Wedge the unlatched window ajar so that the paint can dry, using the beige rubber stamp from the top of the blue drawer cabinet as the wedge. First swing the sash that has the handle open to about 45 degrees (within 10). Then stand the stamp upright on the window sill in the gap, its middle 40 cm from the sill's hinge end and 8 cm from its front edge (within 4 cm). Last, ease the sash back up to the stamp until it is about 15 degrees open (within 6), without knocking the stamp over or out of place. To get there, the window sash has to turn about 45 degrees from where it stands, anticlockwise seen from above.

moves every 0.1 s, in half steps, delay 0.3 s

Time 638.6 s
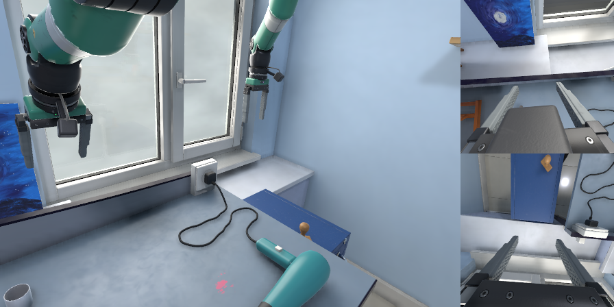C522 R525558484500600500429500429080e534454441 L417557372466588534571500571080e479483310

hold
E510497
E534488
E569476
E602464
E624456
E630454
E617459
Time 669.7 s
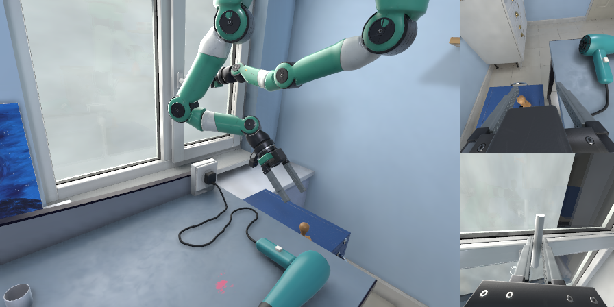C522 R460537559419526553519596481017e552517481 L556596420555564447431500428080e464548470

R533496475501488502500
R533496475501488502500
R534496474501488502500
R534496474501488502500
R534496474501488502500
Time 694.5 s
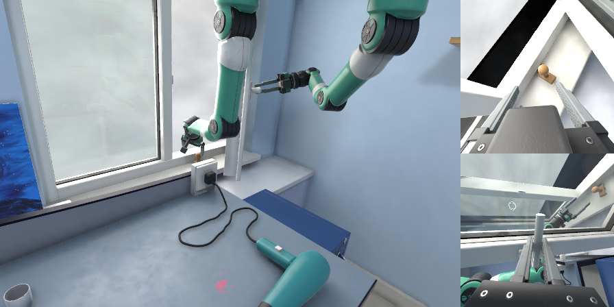C522 R529537535405526484526596500017e593533487 L462620552493573568595526482080e500558462

L474496466500522539500
L472496466502524539500
L469496465502524539500
L467496464502524539500
L464496463500522539500
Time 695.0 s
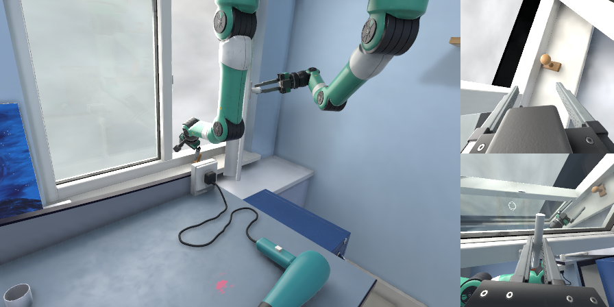C522 R529537535405526484526596500017e593533487 L458618547485570570581549468080e503559458

L463498461500522539500
L460500459500522539500
L457502456502522539500
L451502454502522539500
L449500453501522537500
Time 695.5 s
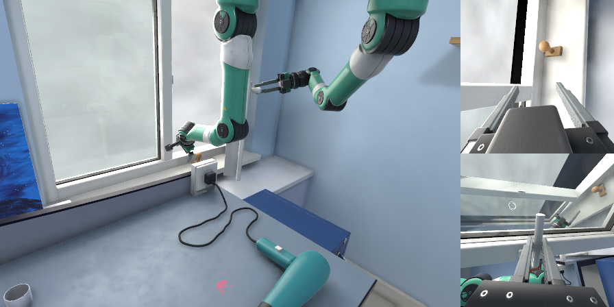C522 R529537535405526484526596500017e593533487 L451618540479565573560567458080e506558455

L449502454499520533500
L451502458499516529500
L458504464499512522500
L466504471501508517500
L475504478500506511500
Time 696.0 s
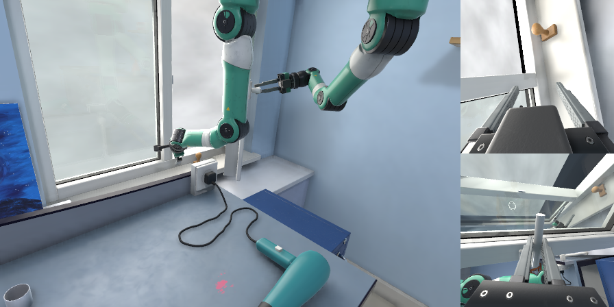C522 R529537535405526484526596500017e593533487 L442618532475559577537579451080e507558456

hold
hold
hold
hold
hold
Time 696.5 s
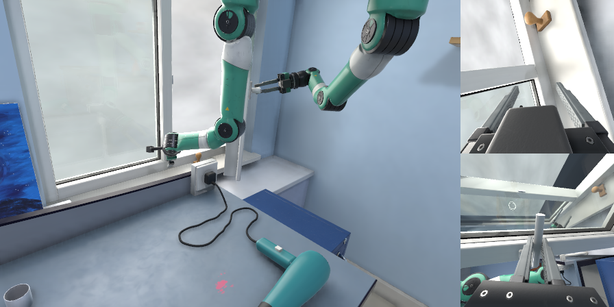C522 R529537535405526484526596500017e593533487 L437618528474556578526582450080e504558458

R496496491
R494496492498500501500
R487496490498502501500
R481496491498504501500
R474498492498506501500
R469498494499506503500
R464496494499508503500
R460496494499508503500
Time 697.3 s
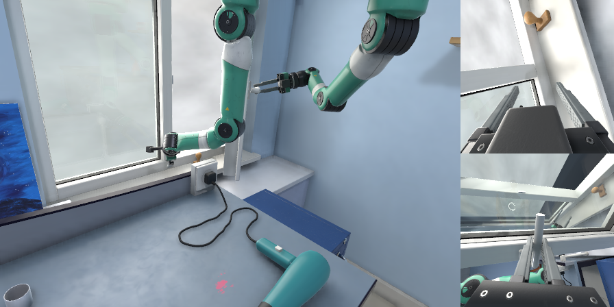C522 R527537535405526485527596499017e593534486 L437618528474556578526582450080e504558458

R456496495499510503500
R455496496499510503500
R455496496499510503500
R455496496499510503500
R454496499499510503500
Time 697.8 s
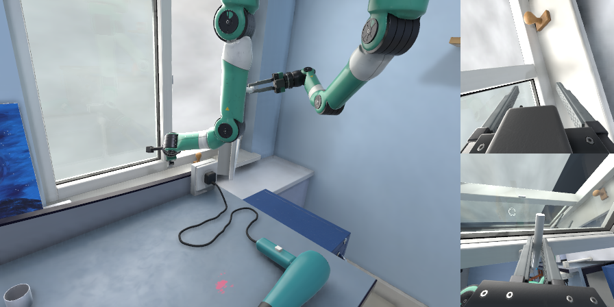C522 R521537535404526492527596497017e590537483 L437619528474556578526582450080e504558458

R454496499499510503500
R454496500499510503500
R454496500499510503500
R453496503499510503500
R453496503499510503500
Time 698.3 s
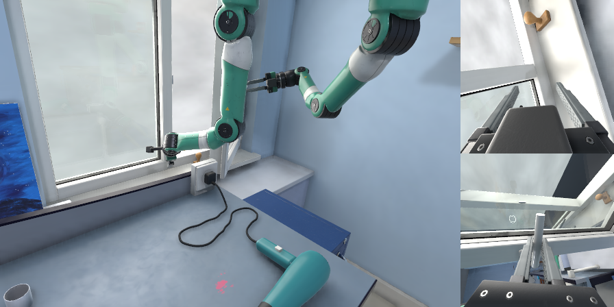C522 R513537535404526500526596495017e586539480 L437619528474556578526582450080e504558458

R454498505499510503500
R455498507499510503500
R455498507499510503500
R456496509499510503500
R456496509500510500500
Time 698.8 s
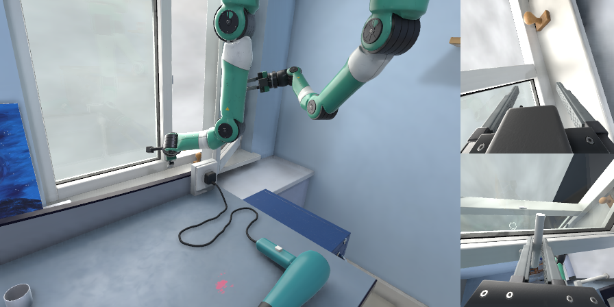C522 R505537537404526508526596493017e583540478 L437619527474556578526582450080e504558458

R456496509500510500500
R458496508500510500500
R464494507501510502500
R468496507499508503500
R474496505499506503500
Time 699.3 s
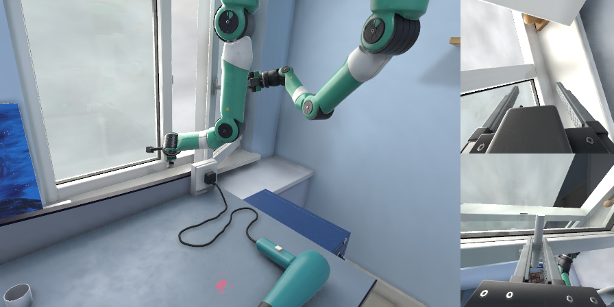C522 R496537539405526516525596491017e578540477 L437619527474556578526582450080e504558458

R477496503
R482496504499504503500
hold
R491496500
hold
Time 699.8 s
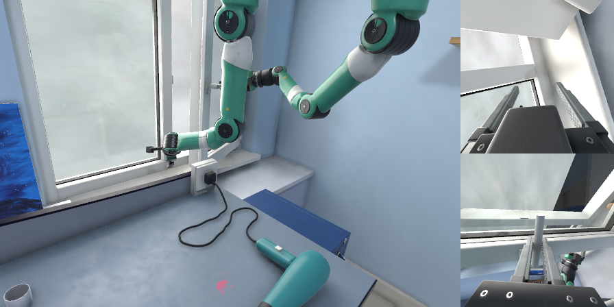C522 R491537541406526522524596489017e575539476 L437619527474556578526582450080e504558458

hold
R495498498
hold
R493498499
hold
R491498500501500502500
R491498500
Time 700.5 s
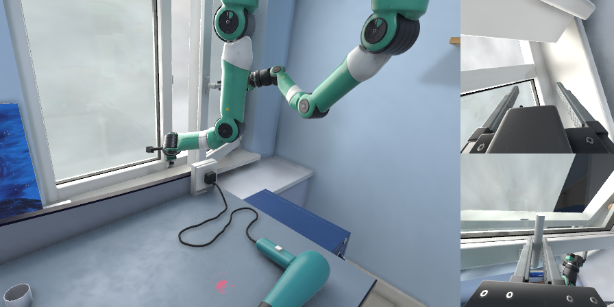C522 R489537541406526523524596489017e575539476 L437619527474556578526582450080e504558458

R489498500500502500500
hold
R491498500
hold
hold
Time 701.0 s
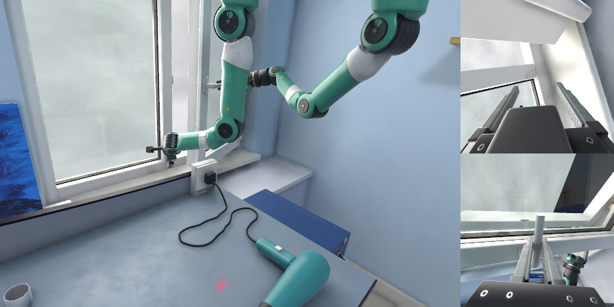C522 R488537542406526524524596489017e574539476 L437619527474556578526582450080e504558458

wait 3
R496498500
R494498501501500502500
R492498501
R492498501501502502500
R492498501
R492498501
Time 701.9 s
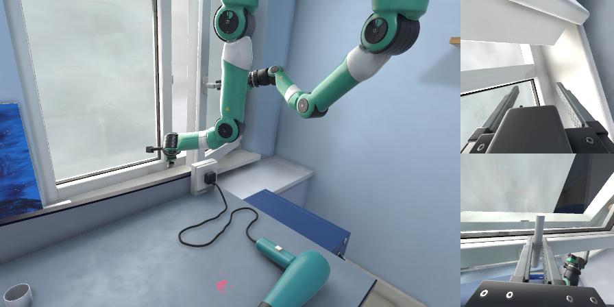C522 R488537542407526525524596489017e573538476 L437619527474556578526582450080e504558458

hold
hold
hold
R497498499
hold
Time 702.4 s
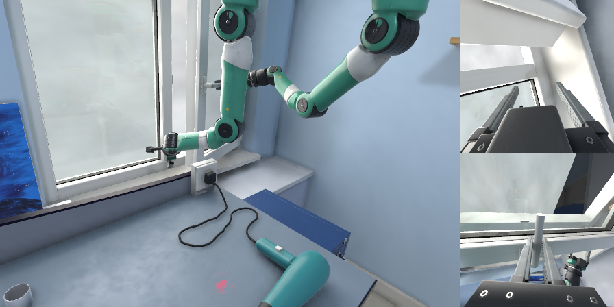C522 R486537542407526526524596488017e573538476 L437619527474556578526582450080e504558458

hold
R497498499498500501539
hold
hold
R500502500500500500500
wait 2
R504500498500500500524
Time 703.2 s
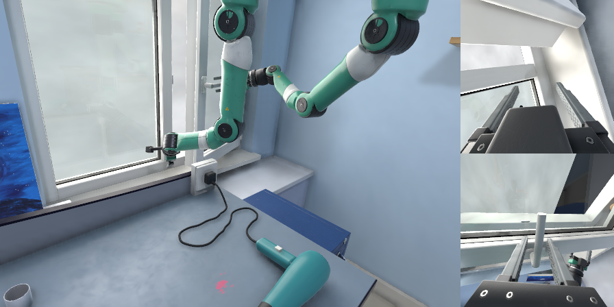C522 R486536542407526526523597488047e572538476 L437619527474556578526582450080e504558458

R512498497
R521496493
R529492492
R540490487
R551486486
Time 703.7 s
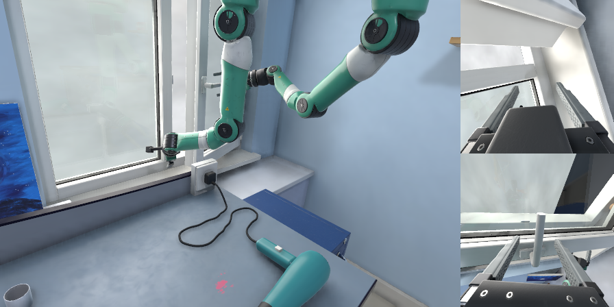C522 R487536542407526526523597488079e573538476 L437619527474556578526582450080e504558458

R561484484
R567484484
R570482485
R569482483
R565482484
